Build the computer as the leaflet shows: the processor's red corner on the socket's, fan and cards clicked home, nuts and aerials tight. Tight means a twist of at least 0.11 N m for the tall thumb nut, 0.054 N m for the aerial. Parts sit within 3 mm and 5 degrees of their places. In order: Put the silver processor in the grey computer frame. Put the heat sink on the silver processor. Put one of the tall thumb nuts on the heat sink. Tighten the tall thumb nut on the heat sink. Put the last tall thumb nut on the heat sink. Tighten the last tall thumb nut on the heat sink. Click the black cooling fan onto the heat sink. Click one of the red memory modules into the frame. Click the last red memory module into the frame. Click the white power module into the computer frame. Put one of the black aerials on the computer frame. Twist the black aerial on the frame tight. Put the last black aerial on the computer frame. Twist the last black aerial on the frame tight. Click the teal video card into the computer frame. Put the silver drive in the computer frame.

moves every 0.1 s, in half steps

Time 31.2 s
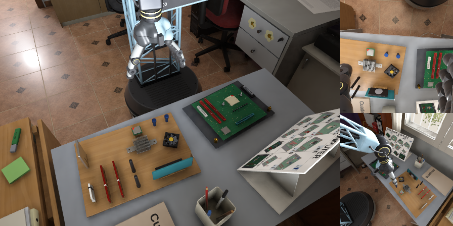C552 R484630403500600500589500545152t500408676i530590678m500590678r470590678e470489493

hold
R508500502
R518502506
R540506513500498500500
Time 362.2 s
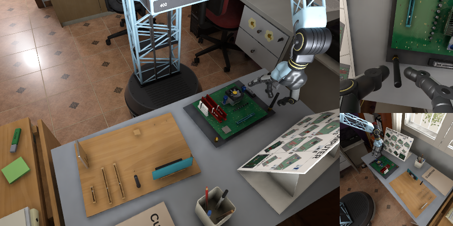C552 R605677406498600503440496580025t500475675i530614665m500524678r470612667e593549502

Ri500510492r500512491
R498500502498488498500r500508493
R498500502494468496500i500504497r500505496
R498498502494442494500
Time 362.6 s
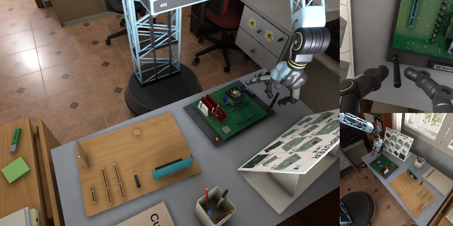C552 R605677406499600501432498574026t500474675i530624657m500524678r470624658e592547503

R498498500498420496500e482472488
R500498498500408500500
R500500500500406500500
R500500502500406500500
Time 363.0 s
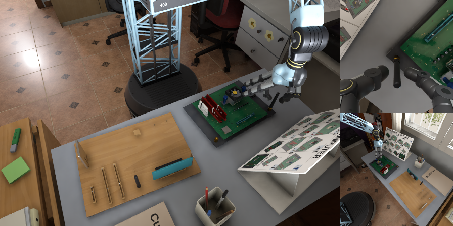C552 R605677406500600500402500522026t500474675i530625657m500524678r470625657e587541499

R498498500500404500500
R500500500500400500500
R498498498500400500500
R496500500500400500500
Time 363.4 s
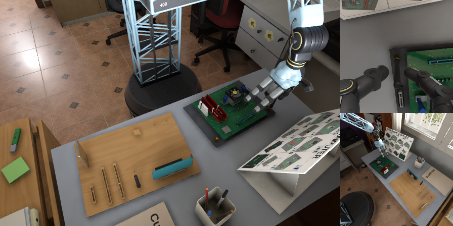C552 R605677406500600500412500453026t500474675i530625657m500524678r470625657e580535493

R500500500500400498500e467480473
R500500502502398500500
R500498500500398500500
R500498500500396500500
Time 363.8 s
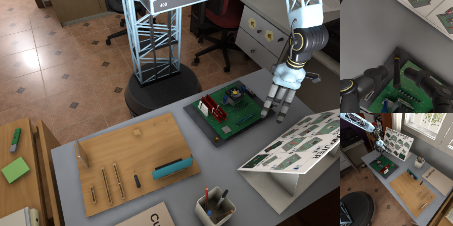C552 R605677406500600500465500406026t500474675i530625657m500524678r470625657e574531488

R498500500500396500500
R498498500500396500500
R498498500502396500500
R500500500502396500500
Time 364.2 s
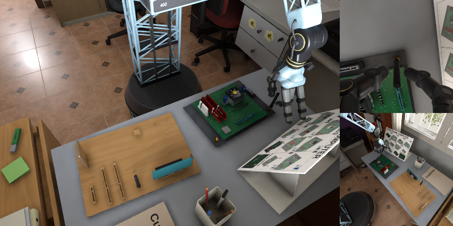C552 R605676406500600500538500408026t500474675i530625657m500524678r470625657e565528481

R500500500500396500500
R500500500500394500500e463492471
R498498500500392500500
R498500498502390500500
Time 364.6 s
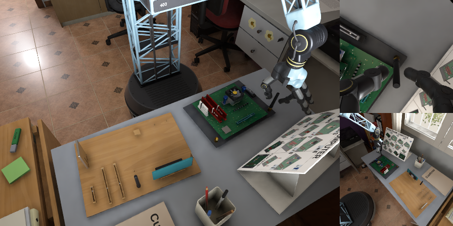C552 R605676406500600500592500460026t500474675i530625657m500524678r470625657e557527474

R500500500502390500500
R500500500500392500500
R500502500500392500500
R500500500500390500500
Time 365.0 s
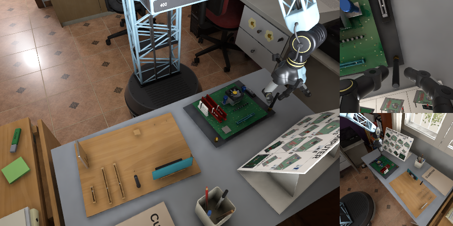C552 R605676406499600500596501527026t500474675i530625657m500524678r470625657e548527467

R500500500502390500500e461506467
R500500500502394500500
R500500500500396498500
R498500498500396498500
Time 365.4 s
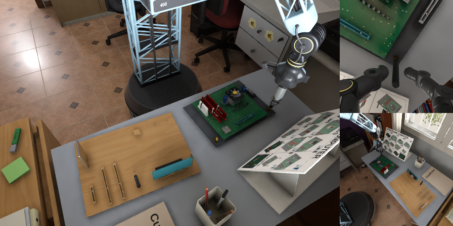C552 R605677406500600500542500591026t500474675i530625657m500524678r470625657e540528460

R498498498500396500500
R498500498500396500500
R498500500500398500500
R498500500500412500500
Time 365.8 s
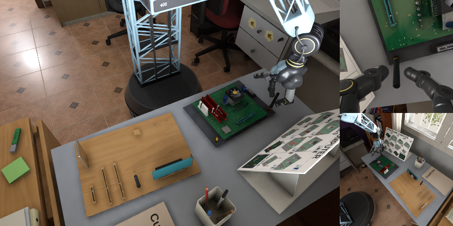C552 R605676406500600500469500595026t500474675i530625657m500524678r470625657e532531453

R500500498500432500500
R500502500502460500500
hold
hold
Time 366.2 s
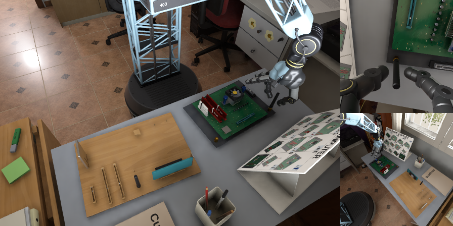C552 R604677406500600500439500580026t500474675i530625657m500524678r470625657e528533450

hold
R500498500t500502500m500498500
R502498502t500504500m500496500
hold
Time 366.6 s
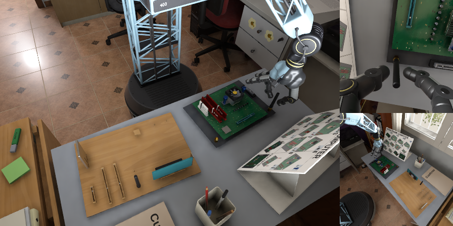C552 R605676406500600500440500580023t500476675i530625657m500522678r470625657e528533450

Rt500504500m500496500
Rt500504500m500496500
Rt500504500m500496500
Rt500504500m500496500
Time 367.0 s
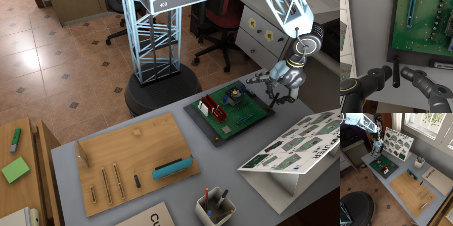C552 R605676406500600500440500580013t500481675i530625657m500517678r470625657e528533450

Rt500504500m500496500
Rt500504500m500496500
Rt500499500m500499500
R500500500500502500500t500504498i500498501m500493497r500498501
R500502500500520500500t500509496i500495505m500485493r500495505
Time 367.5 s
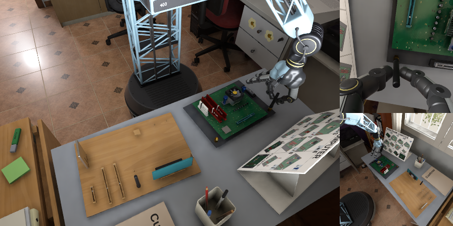C552 R605676406500600500441500581008t500483675i530623658m500514678r470623659e528533451

R500502500500542500500t500513495i500493506m500481491r500493506
R500500500500570500500i500492506r500492506
R500500500500592500500i500492506r500492506e539480533
R500498500500602500500i500492506r500492506
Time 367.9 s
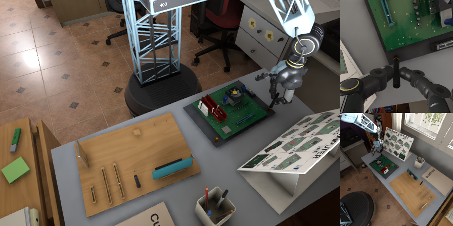C552 R605677406500600500482500598006t500484675i530615665m500514677r470615665e533531454

R500498500500604500500i500492505r500492505
R500498500500604500500i500492505r500492505
R500498500500604502500i500492505r500492505
R500500500500602502500i500492505r500492505
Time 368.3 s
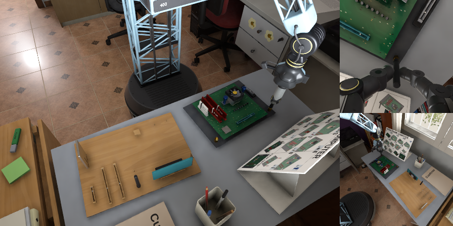C552 R605677406500600501561500579006t500484675i530604672m500514677r470604672e541528461

R500500502500602500500i500493504
R500500502498604500500
R500500500500604502500
R500500500500602502500
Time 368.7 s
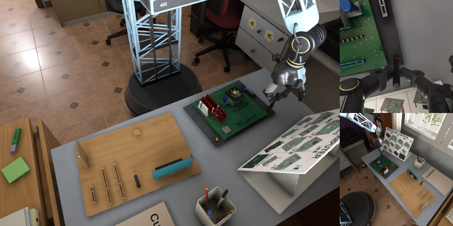C552 R605677406500600500598500518006t500484675i530599675m500514677r470599675e549527467

R500500500500602500500i500498501
R500498500500602500500
R500498500500604500500e545504539
R500500500500604500500
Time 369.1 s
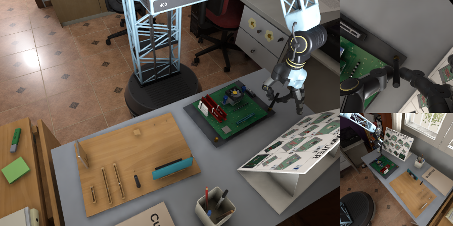C552 R605677406500600501589500455006t500484675i530597676m500514677r470599675e557527474

R500498502500604502500
R500500502500602502500
R500500502500602500500
R500498502498602500500
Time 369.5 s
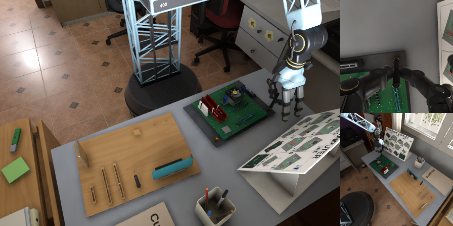C552 R605677406500600500536500407006t500484675i530597676m500514677r470599675e565528481

R500500502500604500500
R500500502500604500500
R500500500500604500500
R500500500500602502500
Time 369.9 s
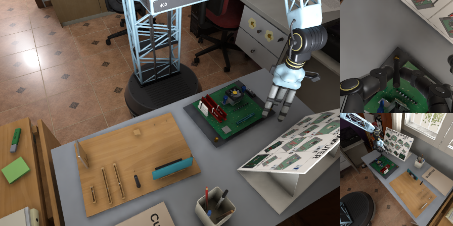C552 R605677406500600500455500411006t500484675i530597676m500514677r470599675e573531487

R500500500500602502500e543524535
R500500500500600500500
R500500500500600500500
R500500500500598500500
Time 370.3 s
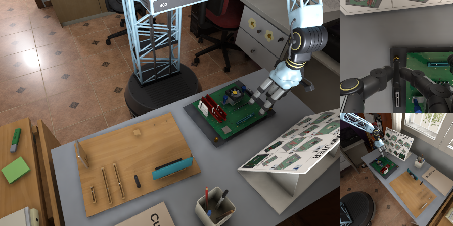C552 R605677406500600500407500463006t500484675i530597676m500514677r470599675e580536493

R500500500500598500500
R500500502500598500500e535528533
R500500500500598500500
R500500502500598502500
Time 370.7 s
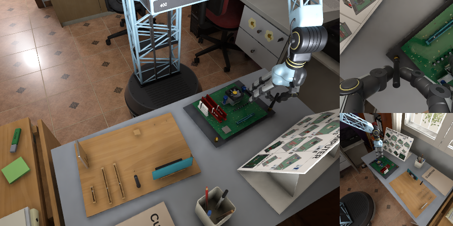C552 R605677406500600500405500531006t500484675i530597676m500514677r470599675e587541499

R500500500500596500500
R500500500500584500500
R500500502500568500500
R500500500500546502500
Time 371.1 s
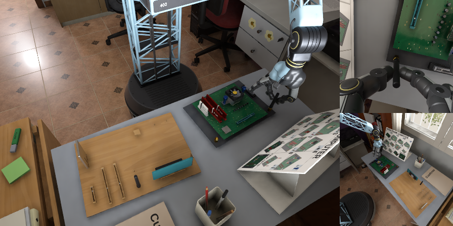C552 R605677406500600500436500577006t500484675i530597676m500514677r470599675e591546503

hold
R500500502500504500500
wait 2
Rt500506498m500491497
Rt500501500m500499500
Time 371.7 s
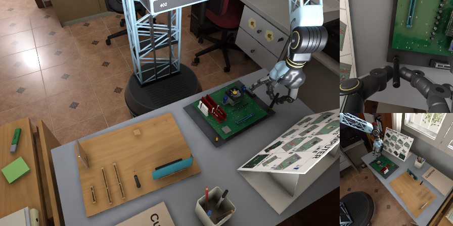C552 R605677406500600500440500580007t500484675i530597676m500514677r470599675e592547504

Rt500499500m500501500
R500500500
Rt500499499m500501499
hold
Rt500495500i500502499m500505500r500502499
Rt500491500i500514492m500507500r500513492
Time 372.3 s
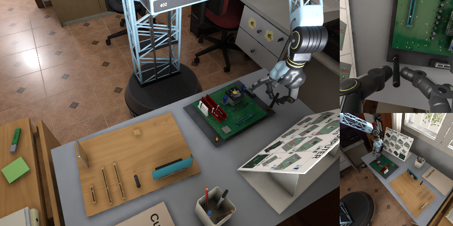C552 R605677406500600500440500580015t500480675i530598675m500518677r470601674e592547504

Rt500493501i500517490m500506501r500515491
Ri500516490r500514491
R498500500500488500500i500512491r500511492
R498500500500468500500i500509493r500510492e496494498
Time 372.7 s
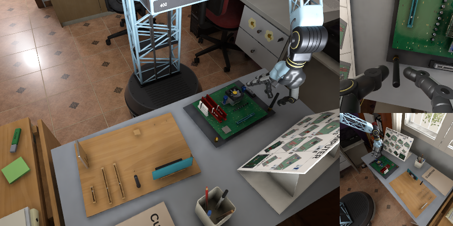C552 R605677406500600500435500576025t500475676i530618663m500523678r470618663e592546503

R498500500500444500500m500501500
R500498500500422500500i500505496r500505495
R500498500500408500500i500505496
R498498500500404500500
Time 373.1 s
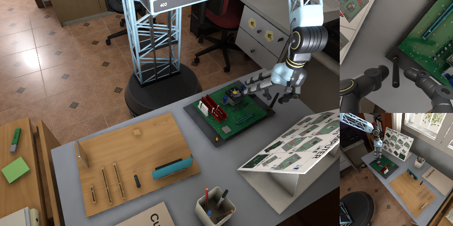C552 R605677406500600500405500530025t500474676i530623658m500523678r470624657e588542500

R500500500500404498500e473474479
R500498500500404498500i500502498
R500500500500402500500
R500498500500400500500
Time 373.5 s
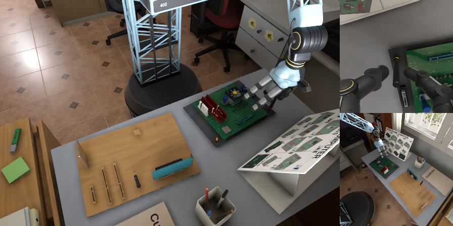C552 R605677406500600500408500462025t500474676i530623659m500524678r470624657e583537495

R500500500500400500500
R500498500500400500500
R498500500500402500500
R500500500500400500500
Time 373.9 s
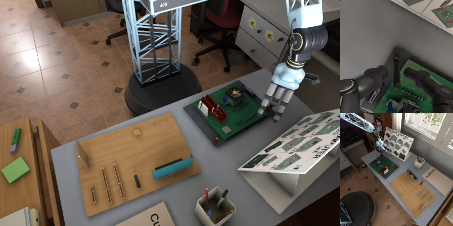C552 R605677406500600500448500415025t500474676i530623659m500524678r470624657e575532489

R500500500500398500500
R500500500502396500500e465486469
R500498498502396500500
R498498500500396500500
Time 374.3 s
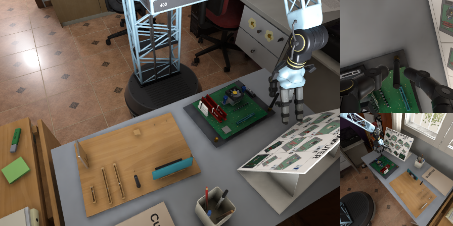C552 R605677406500600500528500404025t500474676i530623659m500524678r470624657e568529483

R498498500500396498500
R498500500500396500500
R500500500502394500500
R502500500502392500500
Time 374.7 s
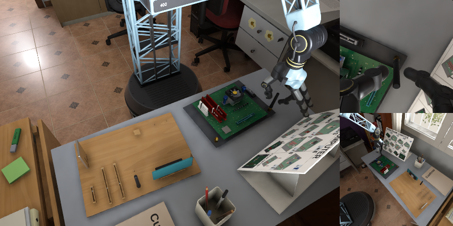C552 R605677406500600500586500450025t500474676i530623659m500524678r470624657e559527476

R500498498500392500500i500503497e461496469
R498498500500392500500
R500500502500392500500
R498500498500390500500
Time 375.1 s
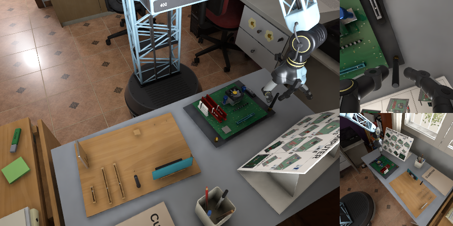C552 R605677406500600500597501525025t500474676i530622659m500524678r470624657e551526469

R498502498502390500500
R500500500502392500500
R500500500500394500500e461506469
R500498500500394498500
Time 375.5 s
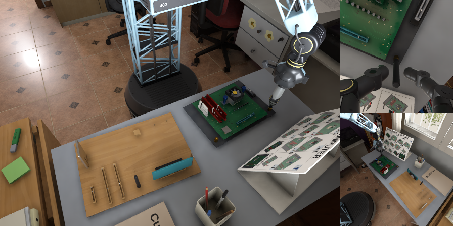C552 R605677406499600500560501580025t500474676i530622659m500524678r470624657e542528462

R500500500500396498500
R498502500502396500500
R498500500500396500500e465514471
R500500500500396500500
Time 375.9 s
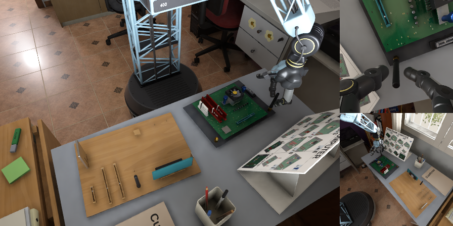C552 R605677406500600500479500598025t500474676i530622659m500524678r470624657e534530455

R500500500500410500500
R500500502500430500500
R500500502500458500500
hold
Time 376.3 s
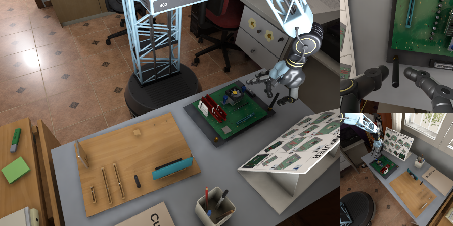C552 R605677406500600500440500580025t500474676i530622659m500524678r470624657e529533451

hold
hold
Rt500501500i500502498
Rt500504500m500496500
Rt500505500
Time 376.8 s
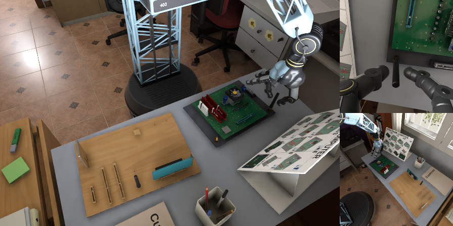C552 R605677406500600500440500580025t500475676i530622660m500523678r470624657e529533451

Rt500505500i500503497m500496500
Rt500505500m500495500
Rt500505500
Rt500505500m500495500
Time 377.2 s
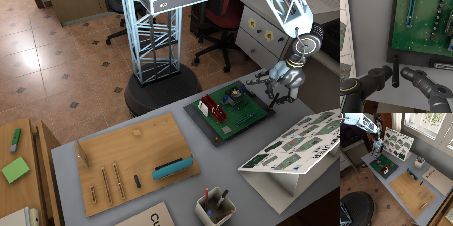C552 R605677406500600500440500580012t500481676i530621660m500517678r470624657e529533451

Rt500502500m500495500
Rt500499500m500495500
Rt500503499m500498499
Rt500508497i500501499m500491496r500497503
Rt500514495i500497502m500484493r500494505
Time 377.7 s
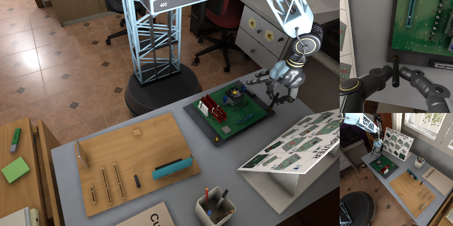C552 R605677406500600500440500580009t500482676i530621661m500514678r470624657e529533451

Rt500515494i500494505m500481491r500493506
Ri500494505m500481491r500492506
Ri500495503r500492506
Ri500496503r500492506
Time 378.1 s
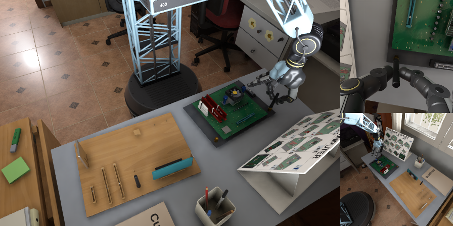C552 R605677406500600500440500580006t500484676i530611668m500513677r470615665e529533451

Ri500496503r500492505
Ri500495503r500492505
Ri500498501r500492505
Rr500492505
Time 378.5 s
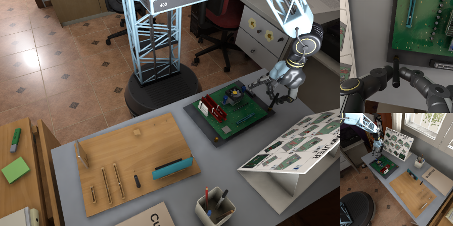C552 R605677406500600500440500580006t500484676i530606671m500513677r470605671e529533451

Ri500497501r500492504
hold
R500500500500514500500i500495503r500496502
R500500500500534500500i500494503r500497501
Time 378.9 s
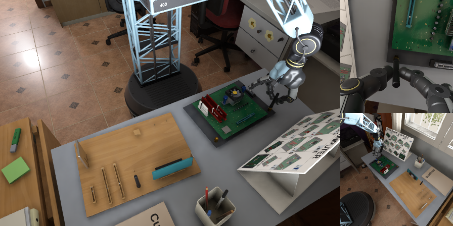C552 R605677406500600500443500582006t500484676i530603673m500513677r470597675e529533451

R500500500500562500500
R500500500500586500500
R500498500500600500500i500496501
R500498500500604500500
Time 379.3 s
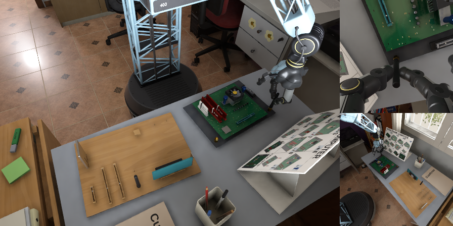C552 R605677406500600500494500600006t500484676i530597675m500513677r470594676e535530456

R500498500500604500500
R500498500500604500500
R500500500500604500500e545488537
R500500502500604500500
